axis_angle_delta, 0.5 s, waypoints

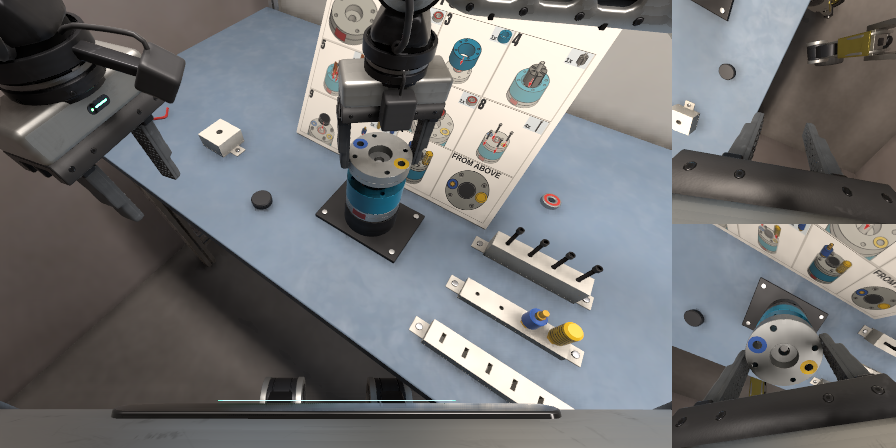R 407 -60 149, 0 0 -100, 8 -100 0, 86. L 313 199 195, 0 0 -100, -93 36 0, 50. Base. Head 0 57. Camera 110 0 441, 54 0 -84, 0 -100 0

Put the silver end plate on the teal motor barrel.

right position: 0.1 0.2 -1.1; gripper: 7.5
left position: 0.0 0.0 0.0
base: 0.0 0.0 0.0
head: 0.0 -0.1
